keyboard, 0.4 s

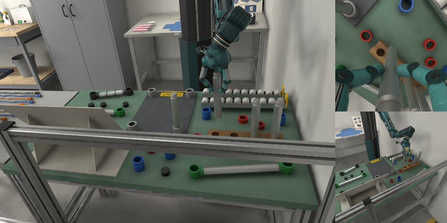R 129 450 822, 1 100 -1, 100 -1 6, 22, tips 0 -20 152, 16 9 152, -17 10 152. Base. Camera 664, -6 54 84, 99 11 0

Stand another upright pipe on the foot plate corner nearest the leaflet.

> a88 r5 w58 x15
